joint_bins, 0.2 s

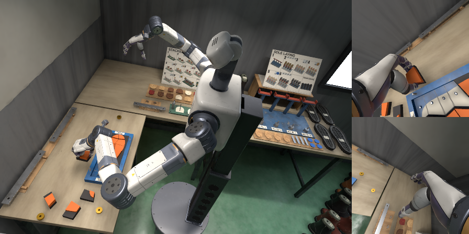R joints 73 62 -43 112 -112 95 -141, 538 -317 432, 0 0 -100, 100 0 0, 96, tips 15 -12 123, 21 106 124, 4 106 125, -13 107 122, -28 104 102. L joints 56 43 -78 99 28 -68 73, 593 199 105, 1 1 -100, -99 -15 -1, 41, tips 15 -18 124, 24 -75 125, 6 -72 125, -10 -42 56, -22 -41 51. Torso joints 812. Camera 127 777 1066, 6 -73 -68, -96 -24 16

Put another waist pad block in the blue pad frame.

128 128 128 128 128 128 128 255 128 128 128 128 128 128 128 128 128 128 128 128 128 128 128 125 122 124 143 118 113 141 69 128 128 128 128 128 128 128 128 128 128 128 128 128 128 128 128
